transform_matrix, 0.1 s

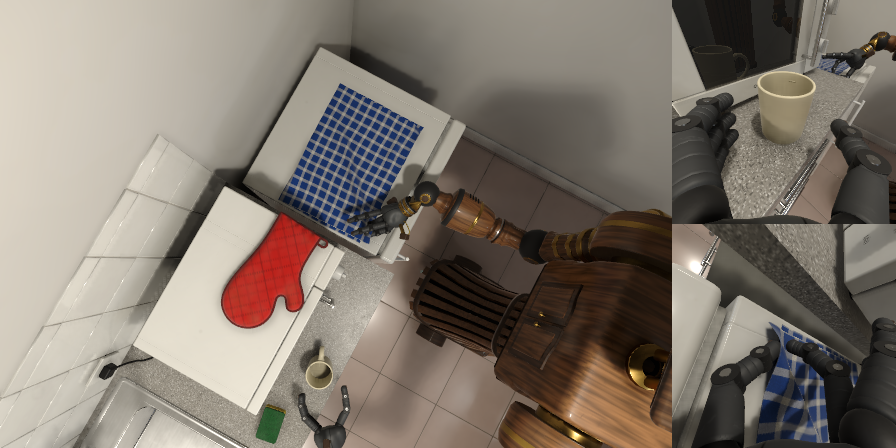R 557 -31 30, 37 73 -57, 67 21 71, 4, tips 0 -12 144, 23 94 136, 0 10 146, -23 95 136. L 456 465 134, 63 -75 -21, -77 -64 0, 108, tips 0 63 145, 23 -62 147, 0 -62 147, -23 -61 147. Camera 616 99 1385, 4 -8 -100, -88 -48 0
right matrix: -0.639 0.673 0.371 0.557 0.649 0.213 0.731 -0.031 0.413 0.708 -0.573 0.030; gripper: 0.004; thumb: 0.000 -0.012 0.144; index: 0.023 0.094 0.136; middle: 0.000 0.010 0.146; ring: -0.023 0.095 0.136
left matrix: 0.129 -0.769 0.626 0.456 -0.159 -0.640 -0.752 0.465 0.979 -0.002 -0.205 0.134; gripper: 0.108; thumb: 0.000 0.063 0.145; index: 0.023 -0.062 0.147; middle: 0.000 -0.062 0.147; ring: -0.023 -0.061 0.147

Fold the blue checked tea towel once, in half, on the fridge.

right matrix: -0.640 0.673 0.372 0.557 0.649 0.213 0.731 -0.031 0.413 0.708 -0.573 0.031; gripper: 0.020; thumb: 0.000 -0.020 0.145; index: 0.023 0.102 0.129; middle: 0.000 0.017 0.146; ring: -0.023 0.103 0.129
left matrix: 0.129 -0.769 0.626 0.456 -0.159 -0.639 -0.752 0.465 0.979 -0.002 -0.205 0.134; thumb: 0.000 0.064 0.145; ring: -0.023 -0.062 0.147
